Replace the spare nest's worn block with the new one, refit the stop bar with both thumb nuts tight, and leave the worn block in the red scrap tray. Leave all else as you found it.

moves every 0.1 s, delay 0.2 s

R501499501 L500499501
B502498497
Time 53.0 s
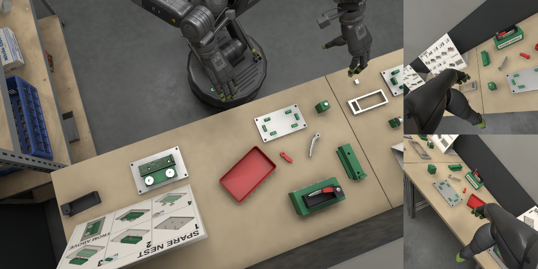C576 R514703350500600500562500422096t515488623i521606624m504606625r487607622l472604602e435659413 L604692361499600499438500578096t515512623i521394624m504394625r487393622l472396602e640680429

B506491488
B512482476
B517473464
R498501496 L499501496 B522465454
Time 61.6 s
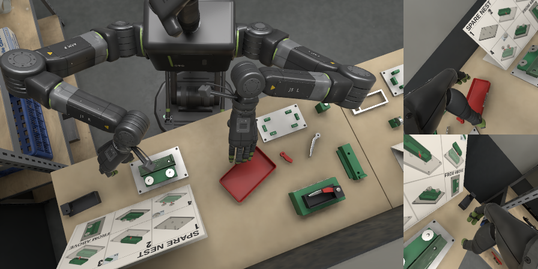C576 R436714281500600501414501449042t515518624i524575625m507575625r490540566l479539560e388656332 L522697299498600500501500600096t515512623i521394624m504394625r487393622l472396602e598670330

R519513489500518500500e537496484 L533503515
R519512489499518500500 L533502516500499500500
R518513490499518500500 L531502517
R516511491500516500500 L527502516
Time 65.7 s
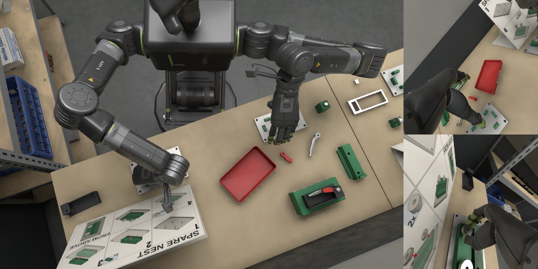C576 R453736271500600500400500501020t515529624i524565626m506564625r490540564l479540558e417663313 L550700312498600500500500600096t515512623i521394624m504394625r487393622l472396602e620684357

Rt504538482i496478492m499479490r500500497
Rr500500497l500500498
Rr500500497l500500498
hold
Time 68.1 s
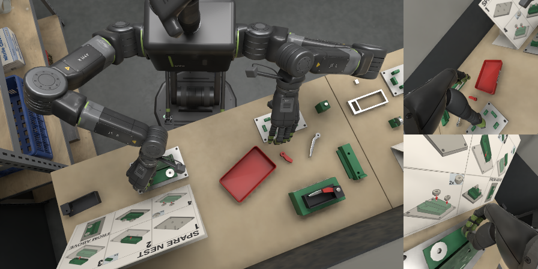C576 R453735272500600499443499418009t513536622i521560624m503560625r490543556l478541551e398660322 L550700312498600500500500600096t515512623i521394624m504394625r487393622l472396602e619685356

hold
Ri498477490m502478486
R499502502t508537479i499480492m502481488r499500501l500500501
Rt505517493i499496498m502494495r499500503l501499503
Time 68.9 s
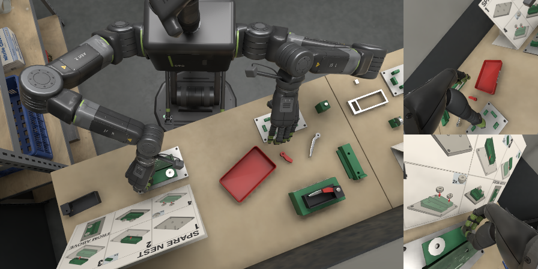C576 R452734272500600500449500414013t514535622i524563624m505564624r490541561l479540556e395661323 L550700313498600500500500600096t515512623i521394624m504394625r487393622l472396602e619685356

Rt501491501i499502500m501502500l500500502 L499499501
Rt500500501i500499500
Rt500504500i500498500m500499500l500500501
R499499501500502500500
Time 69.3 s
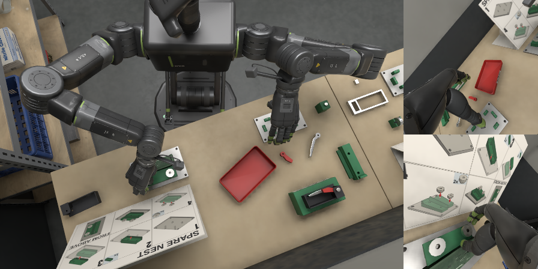C576 R452735272500600501449501414044t515516625i524576625m507575625r490540566l478540558e396661323 L550700312498600500500500600096t515512623i521394624m504394625r487393622l472396602e619685356

R499499501500505500500
R500499501500510500500t499501500l501499501
R500499501499515500500e515496494
R500499501500518500500
R500499502500518500500
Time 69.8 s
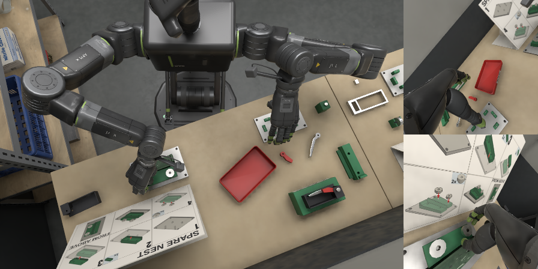C576 R453735272500600501441501419041t515519624i524574625m506575625r490540566l479539559e399660322 L550700312498600500500500600096t515512623i521394624m504394625r487393622l472396602e619684356

R500500502500519500500
R499500501500519500500
R500500501500519500500
R500499501500518500500e516499495
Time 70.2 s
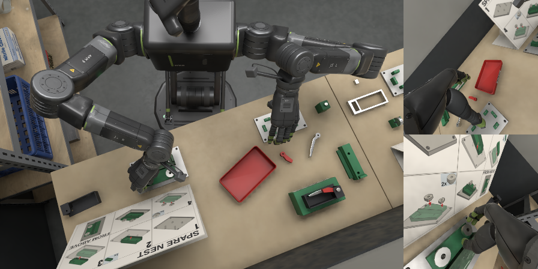C576 R453735272500600500424500435041t515519624i524574625m506575625r490540566l479539560e404660320 L550700312498600500500500600096t515512623i521394624m504394625r487393622l472396602e620684357

R500499501500518500500
R499499501500519500500
R499499501500519500500
R499500501500518500500
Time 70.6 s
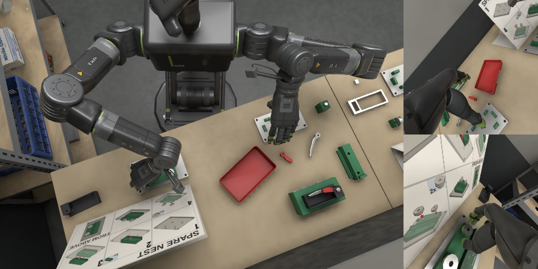C576 R453735272501600500410501457041t515519624i524574625m506575625r490540566l479539560e410660317 L550700312498600500500500600096t515512623i521394624m504394625r487393622l472396602e619685356

R499501501500518500500
R499502500500518500500
R499502500500519500500
R499502501500519500500
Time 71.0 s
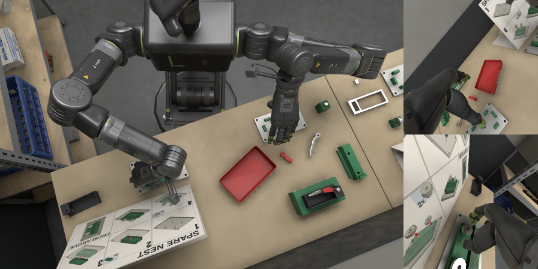C576 R453735271500600500401500485041t515519624i524574625m506575625r490540566l479539560e415663314 L550700312498600500500500600096t515512623i521394624m504394625r487393622l472396602e619684356

R499502501500516500500
R499501501500513500500e508502497
R499501501500508500500
R499499501
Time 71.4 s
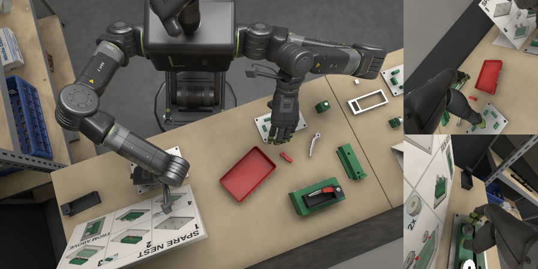C576 R453736271500600500400500507041t515519624i524574625m506575625r490540566l479539560e417665313 L550700312498600500500500600096t515512623i521394624m504394625r487393622l472396602e619684356

R499500501500501500500
hold
hold
Rt500505500i500495500m500496500
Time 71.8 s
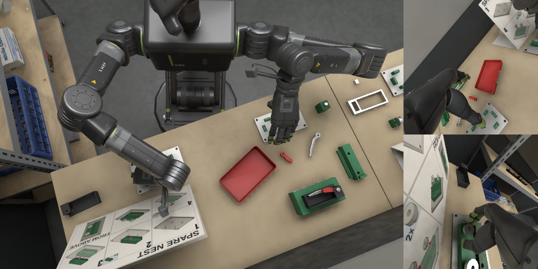C576 R453737271500600500401500515040t515519624i524574625m506574625r490540566l479539560e419665312 L550700312498600500500500600096t515512623i521394624m504394625r487393622l472396602e620684357

hold
Rt500505500i500495500m500495500
Rt500504500i500495500m500496500
Rt500504500i500495500m500495500
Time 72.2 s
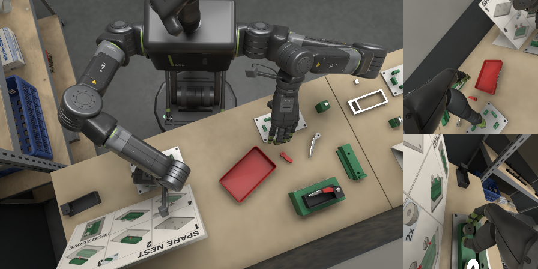C576 R453737271500600500401500515031t515523624i524569625m506570625r490540566l479539560e419665312 L550700312498600500500500600096t515512623i521394624m504394625r487393622l472396602e620684357

Rt500504500i500494500m500495500
Rt500504500i500500499m500500501
Rt500501500i500498500m500499500
Rt501516495i498491497m500492496r500501499l500500499
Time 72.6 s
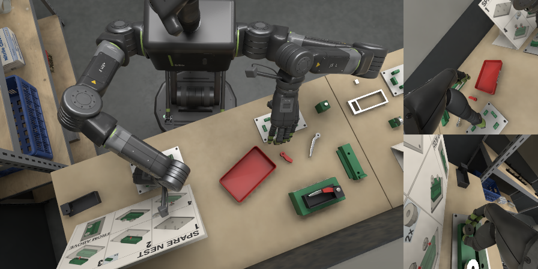C576 R453737271500600500401500515024t515527625i524566626m506566626r490540566l479539560e419665312 L550700312498600500500500600096t515512623i521394624m504394625r487393622l472396602e620684357

R499499501t503530488i497482494m499484493r500500497l500500497
Rt505539481i497477491m499480490l501500497
Rt504537482i497478492r500500497
Rt504537482m499480491r500500497l501501497
hold
Rr500500497l500500498
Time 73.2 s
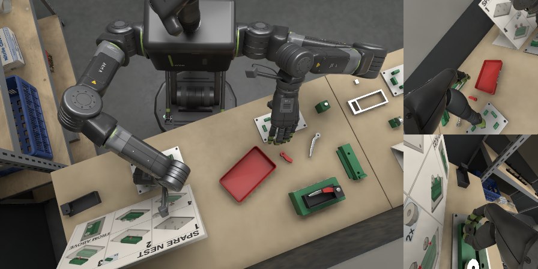C576 R453737271500600500401500515020t516530624i525564625m507565625r490540562l479539557e419665312 L550700312498600500500500600096t515512623i521394624m504394625r487393622l472396602e620684357

Rr500501497l500500498
hold
hold
R499499501500496500500r500501498l500501498
